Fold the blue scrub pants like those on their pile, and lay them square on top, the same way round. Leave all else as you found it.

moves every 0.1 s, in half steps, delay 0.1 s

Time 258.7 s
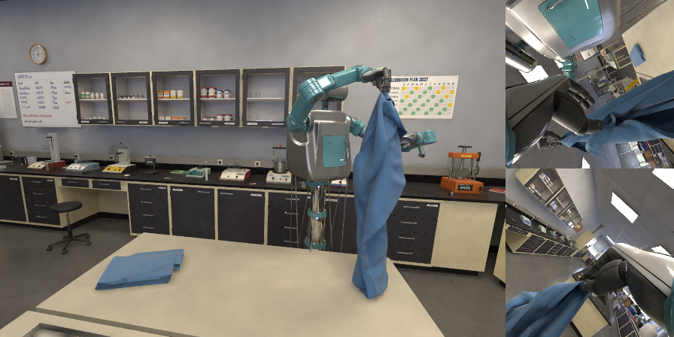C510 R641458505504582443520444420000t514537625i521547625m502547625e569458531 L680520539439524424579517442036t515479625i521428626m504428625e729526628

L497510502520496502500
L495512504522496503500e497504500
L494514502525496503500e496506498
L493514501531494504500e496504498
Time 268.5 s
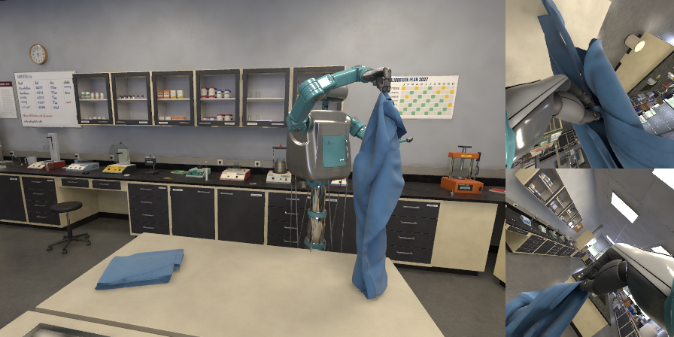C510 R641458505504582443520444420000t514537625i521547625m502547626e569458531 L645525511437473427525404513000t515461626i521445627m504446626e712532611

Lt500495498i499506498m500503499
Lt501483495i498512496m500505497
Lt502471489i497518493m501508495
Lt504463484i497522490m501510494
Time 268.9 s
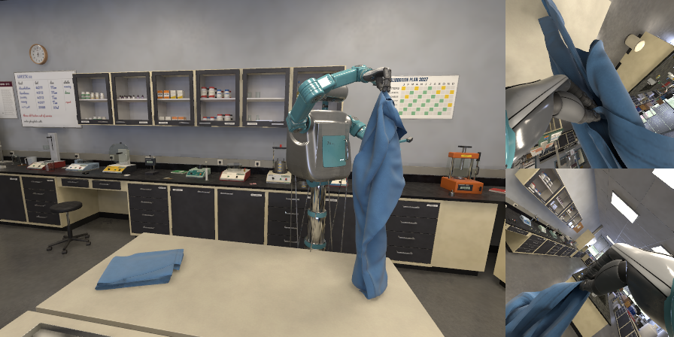C510 R641458505504582443520444420000t514537625i521547625m502547626e569458531 L645525511437473427525404513000t515462626i521448626m504449626e712532611

hold
Lm501511494
hold
hold
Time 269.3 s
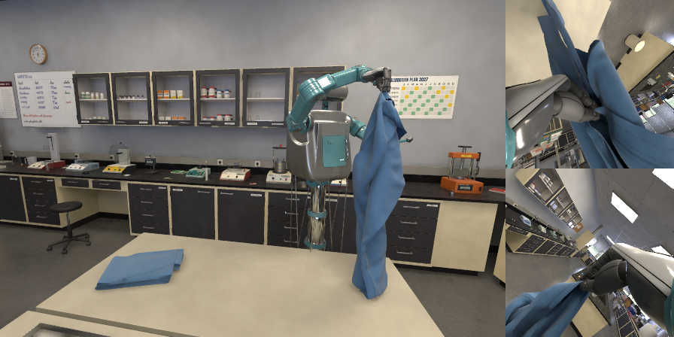C510 R641458505504582443520444420000t514537625i521547625m502547626e569458531 L645525511437473427525404513000t514461626i523450626m505449626e712532611

hold
hold
hold
hold
hold
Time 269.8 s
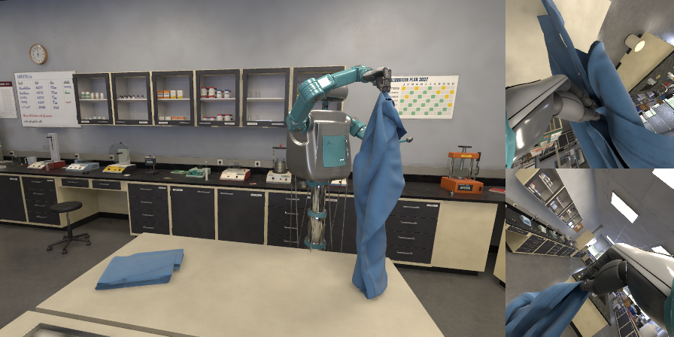C510 R641458505504582443520444420000t514537625i521547625m502547626e569458531 L645525511437473427525404513000t514461626i523449626m506448626e712532611

hold
hold
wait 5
L507498505499502493500e513486500
R498498501500498500500e491492505 L513496510500504487500
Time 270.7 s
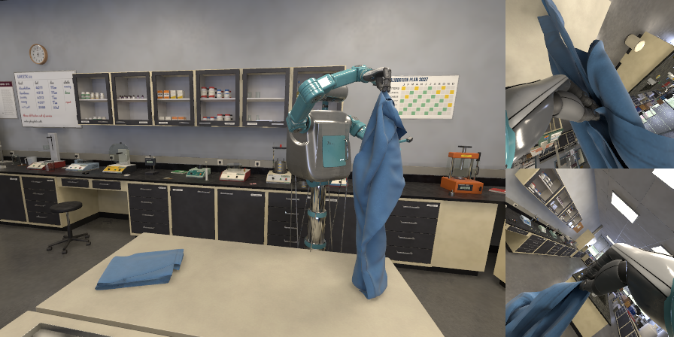C510 R641458505504582443520444420000t514537625i521547625m502547626e569458531 L646525511436474428523404513000t514461626i523449626m506448626e713531611

Re487488506 L518494514499506483500
R498496501502496499500 L518494514498506481500
L518490514500506480500
R499498498500496500500 L518490514501506479500
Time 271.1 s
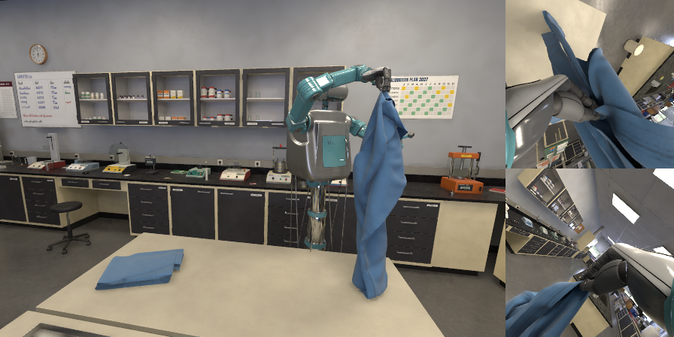C510 R641458505505582444522444420000t514537625i521547625m502547626e567457532 L649524514430483430511402513000t514461626i523449626m506448626e717527612

R498498497500496500500 L521488514500506477500
R498498497500496497500 L522488515499506476500
R499498498500494497500 L521484514499508476500
R498496497500494500500e486498501 L523482513499508473500
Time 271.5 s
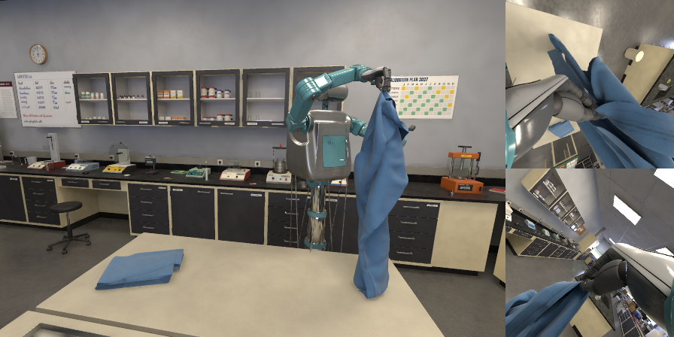C510 R641458505508582444523444421000t514537625i521547625m502547626e566458532 L653522517426493433497401514000t514461626i523450626m506448626e720522612

R496496495500496500500 L521480514499508473500
R496496495500496500500 L521478514499508473500
R496496495500494500500 L523476513499508470500
R496496495502494499500 L521474511499508470500
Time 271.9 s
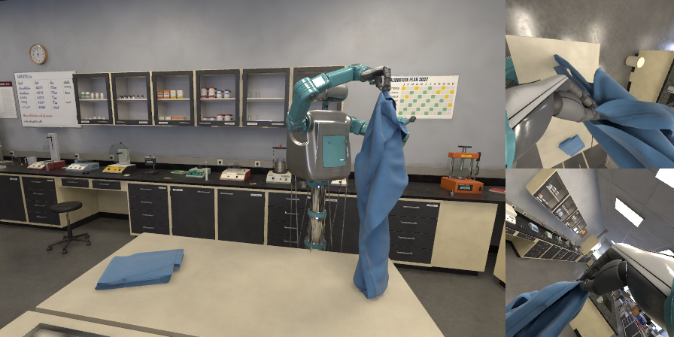C510 R640458503510582444527444422000t514537625i521547625m502547626e563458531 L658518520422510438475404516000t515461626i523449626m506448626e724513611

R495496494500494497500 L521474511498508468500
R494496492499494498500 L519472511498508468500
R494494492500494500500 L519468511500508467500
R494494492502494499500 L517468509500508467500
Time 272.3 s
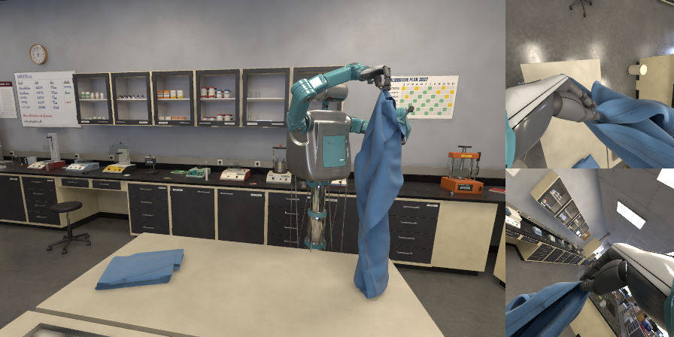C510 R639457502513582445530444423000t514537625i521547625m502547625e560460531 L663512522423528443455413519000t515461626i523449626m506448626e726504610

R495494491502494499500 L519466508498510466500
R495496491500494500500 L518466506498510466500
R494494489499494498500 L515464506498510466500
R491494489499494498500e492504499 L514464504498508466500e494446492
